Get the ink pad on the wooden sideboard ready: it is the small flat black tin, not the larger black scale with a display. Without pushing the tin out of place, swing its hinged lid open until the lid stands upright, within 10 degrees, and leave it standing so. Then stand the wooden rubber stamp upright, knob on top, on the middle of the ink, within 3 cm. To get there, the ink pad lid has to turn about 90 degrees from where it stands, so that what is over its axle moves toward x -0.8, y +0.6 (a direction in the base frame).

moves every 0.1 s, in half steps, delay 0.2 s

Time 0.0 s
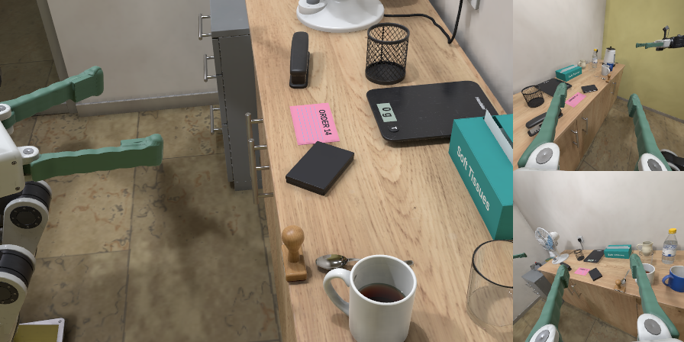C539 R461594390581515557556510418124e345632345 L452606538552518416414509449124e356624642

hold
R510502503507508500500
R527506509514520499500
R538512514521528501500
R544516515523530505500
R546522516525532506500
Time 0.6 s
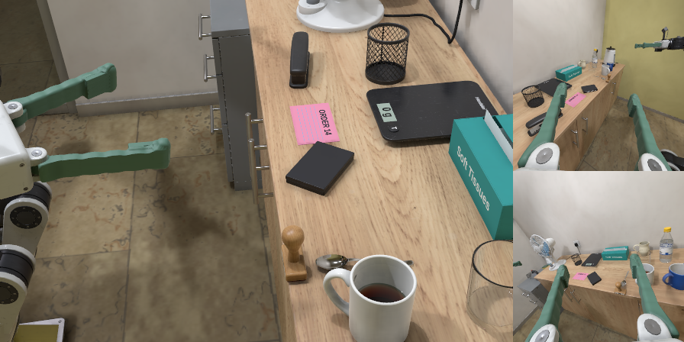C539 R464595391586512550548516414124e345636348 L452606538552518416415509449124e356624642

R546530521524530507500
R546538524522530511500
R550542526522528514500
R551548531523526516500e559542569
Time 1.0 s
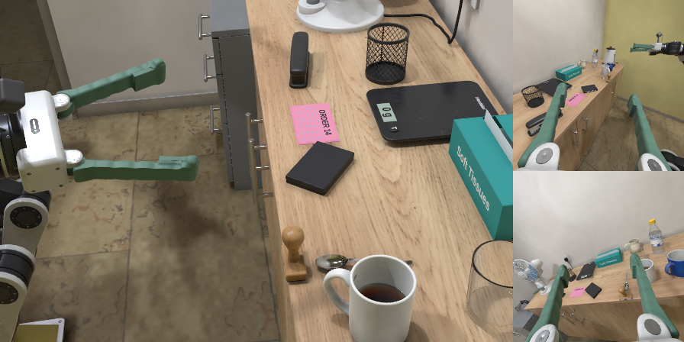C539 R474600396594509532527534410124e350646359 L452606538552518416415509449124e356624642

R553554537521526520500e565538575
R553556544520524524500e570530573
R554560549519520526500e575520569
R556562555518518528500e581512563
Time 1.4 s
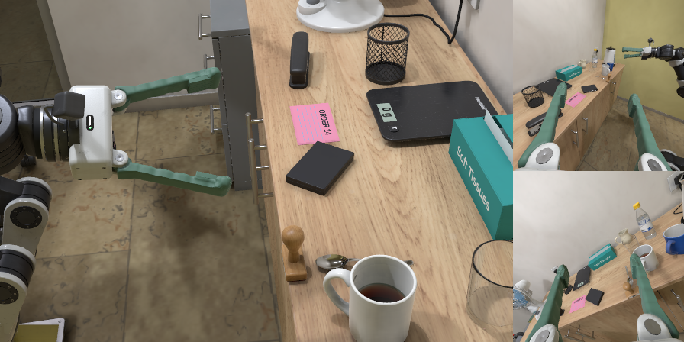C539 R485611403597518515504550414124e362654373 L452606538552518416415509449124e356624642

R554564561516516531500e587500558
R550562563513514532500e596488558
R547560561511510532500e603486584
R545556558509508531500e603484626
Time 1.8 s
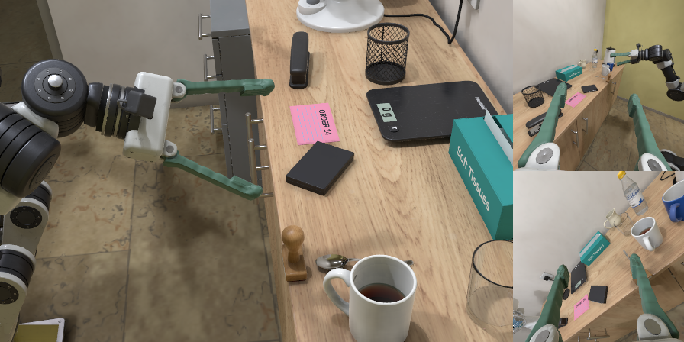C539 R497624415593537506482560422124e378657388 L452606538552518416415509449124e356624642

R539546554504504528500e586482655
R533540553502502524500e559480646
R530538551502502524500e538480610
R533544558500502531500e534476579
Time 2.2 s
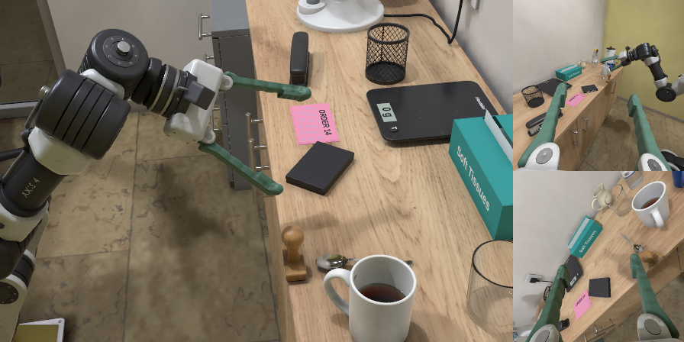C539 R506634427584555505466558426124e397654410 L452606538552518416415509449124e356624642

R536550569497500536500e543466557
R533550572493498538500e552458541
R530546565491498537500e557452533
R524542561488498535500
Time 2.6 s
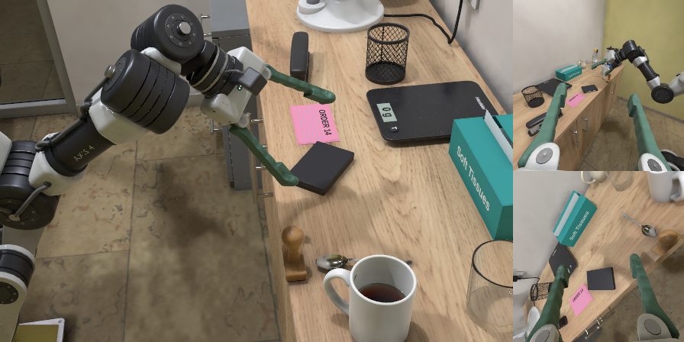C539 R513644440569572504454548425124e406649429 L452606538552518416415509449124e356624642

R519538556484496535500
R513534548480494532500
R508532540480494530500
R503532530476496528500
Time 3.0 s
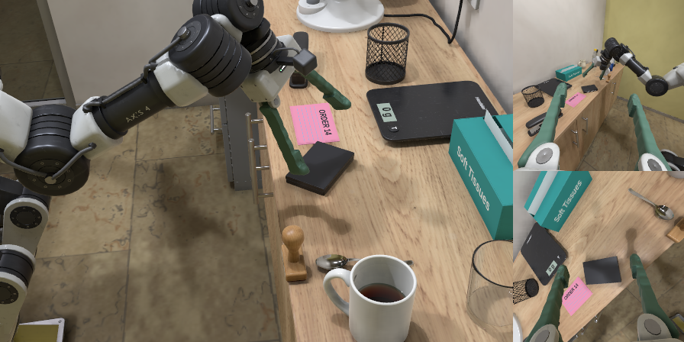C539 R518653453547588497446526420124e418638434 L452606538552518416415509449124e356624642

R499528521475496525500
R498518511483498516500
hold
hold
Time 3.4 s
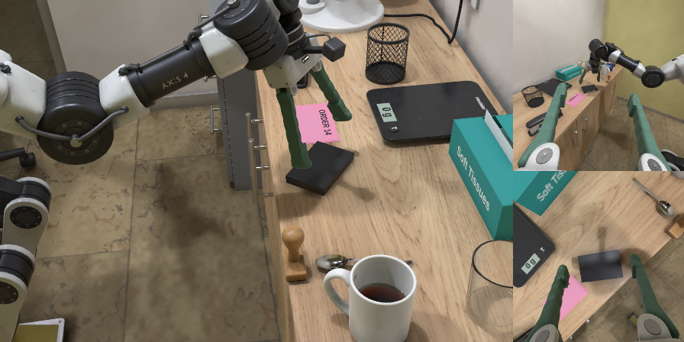C539 R518659458530594482445501416124e428626437 L452606538552518416415509449124e356624642

hold
R508504495509500512500
R514508492516500524500
R514512492518500528500
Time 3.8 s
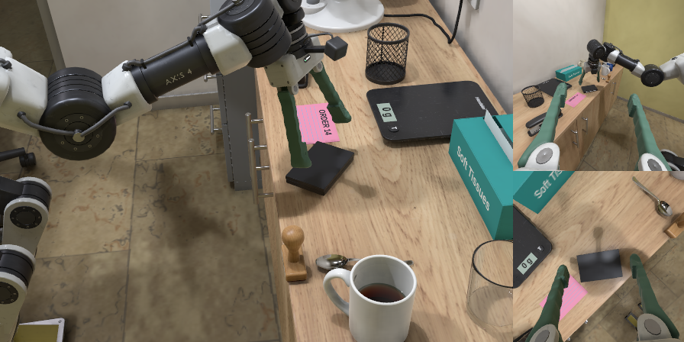C539 R518659459528594481445500416124e429624437 L452606538552518416415509449124e356624642

R509518496518500528500
R505520499518500525500
R503522499518502525500
R500530500514502520500
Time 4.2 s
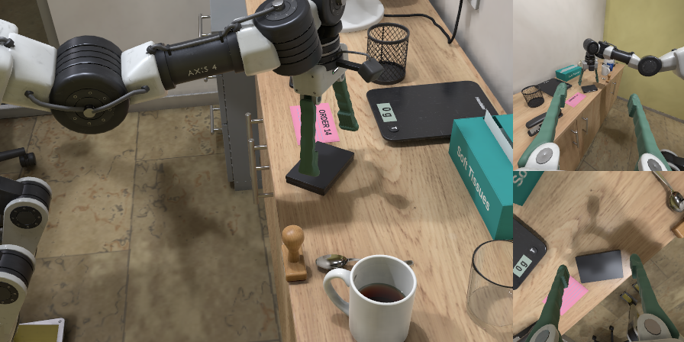C539 R521663457507600494445499416124e437612436 L452606538552518416415509449124e356624642

R500534500511500513500
R499534502
R502526501
R500518500
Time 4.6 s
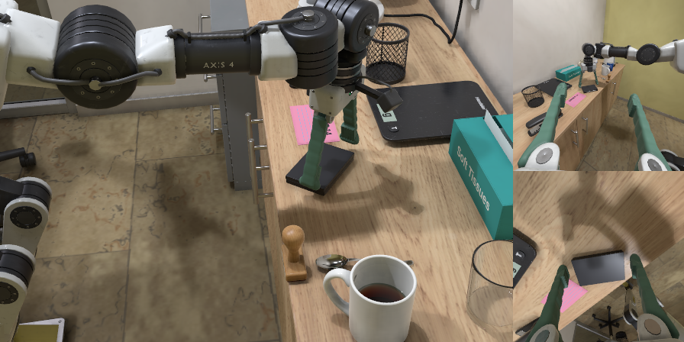C539 R521669457494600503445499417124e443600432 L452606538552518416415509449124e356624642

hold
hold
hold
hold
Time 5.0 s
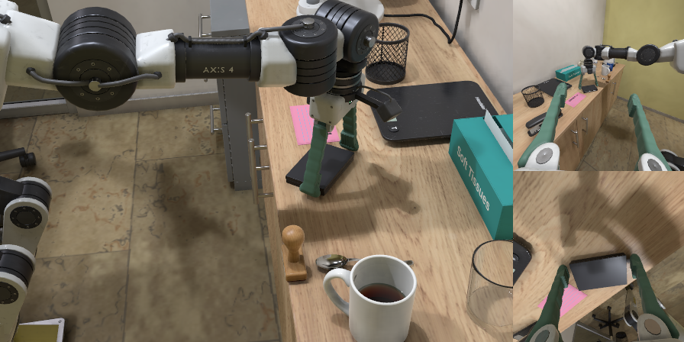C539 R521672457494600504445500417124e443600432 L452606538552518416414509449124e356624642

R500500500500500500482
hold
hold
hold
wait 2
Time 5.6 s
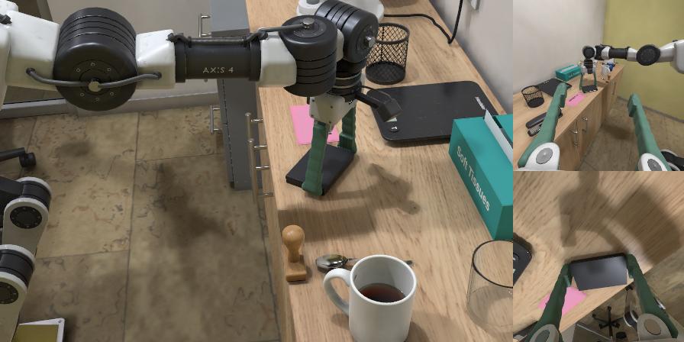C539 R521672457494600504445500417110e443600432 L452606538552518416414509449124e356624642

R502498501498500499496
R502494501495500492500
R499490502490500482500
R497488501482500475500
R497484501480500471500
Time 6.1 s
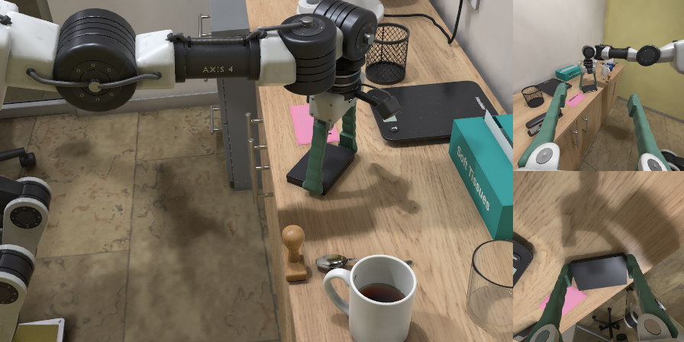C539 R521671457497600502445500417109e442602432 L452606538552518416414509449124e356624642

R496482502478500470500
R495484501478500470500
R493484503478500470500
R493486503479500469500
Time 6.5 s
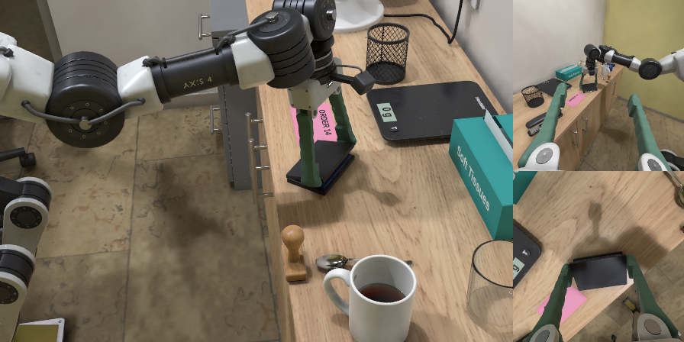C539 R521668457518598488445500417109e434618434 L452606538552518416414509449124e356624642

R494486506479500469500
R492486505478500470500
R491486506480500471500
R490486508481500470500
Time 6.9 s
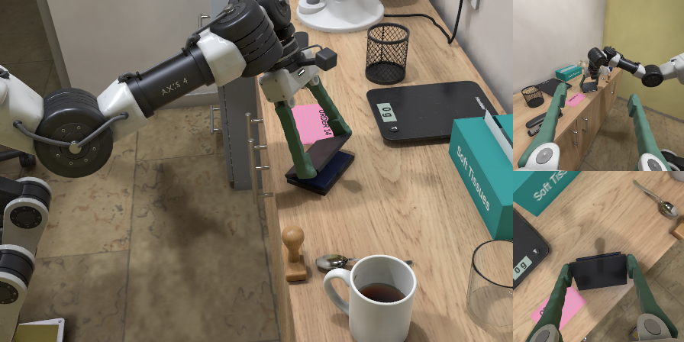C539 R519665458540588473445500417109e428628430 L452606538552518416414509449124e356624642

R490488508479500469500
R489488507478500470500
R489490507480500471500
R488492509480500471500
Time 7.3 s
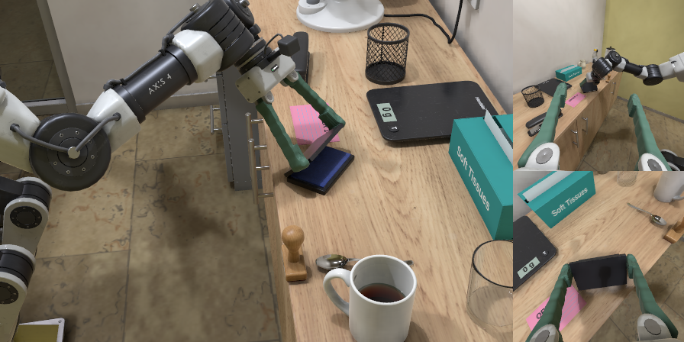C539 R517662460559571461445500417109e428629421 L452606538552518416414509449124e356624642

R488492509479500469500
R488492509478500470500
R488494509480500471500
R487494511480500471500
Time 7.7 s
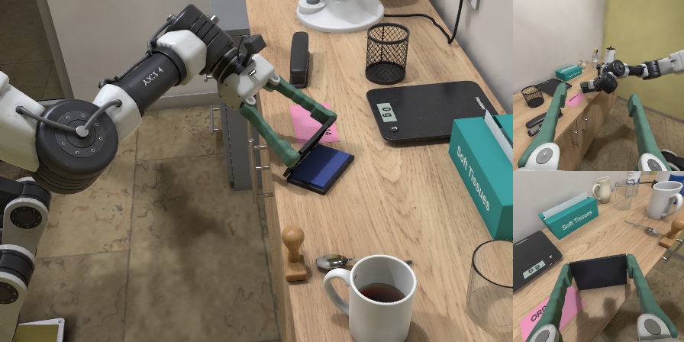C539 R514660462573548452445500417109e432624417 L452606538552518416414509449124e356624642

R485496509478500470500
R487498511478500470500
R488500509481500474500
R490500508485500479500
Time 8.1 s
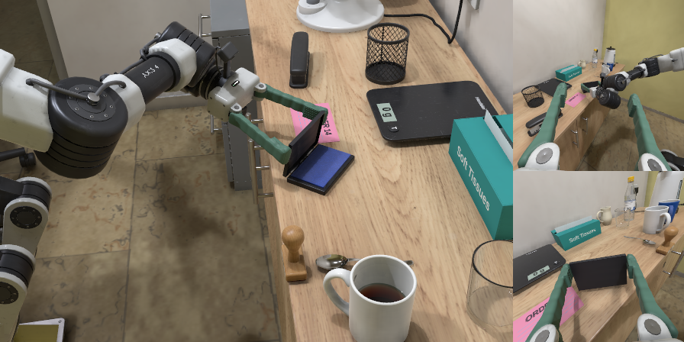C539 R512659464581523446445500417109e435619422 L452606538552518416415509449124e356624642

R492500505493500489500
R496500502497500498500
hold
hold
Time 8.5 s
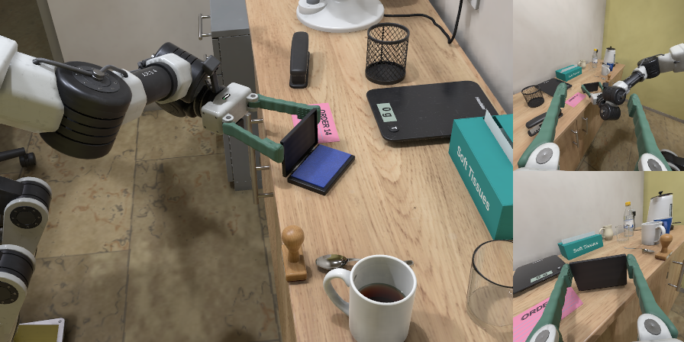C539 R509658465583503445445500417109e435617429 L452606538552518416415509449124e356624642

R500502500500500500515
hold
hold
hold
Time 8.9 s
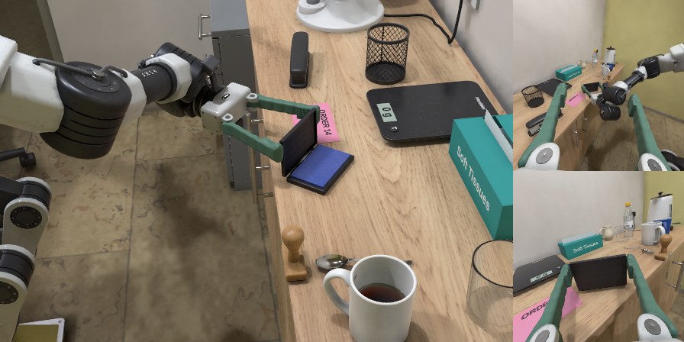C539 R509658465583503445445500417110e435617429 L452606538552518416415509449124e356624642

hold
hold
R496494502505500508500
R492482505514500520500
R485468509520500529500e498510450
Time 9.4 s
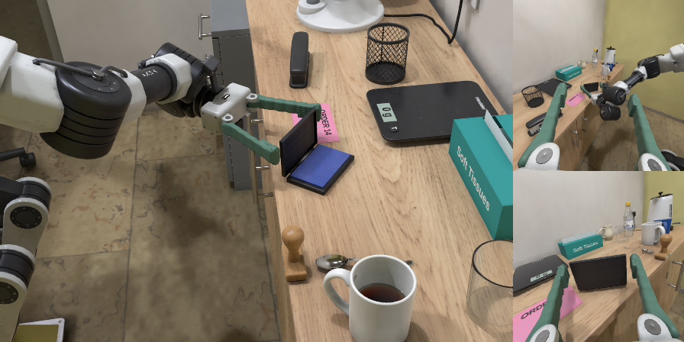C539 R509659465583503445445500417124e435617429 L452606538552518416414509449124e356624642

R477456514521500531500e499508448
R472454497520498529500e496506437
R472460462515494525500e488514416
R474472428511492523460e473526399
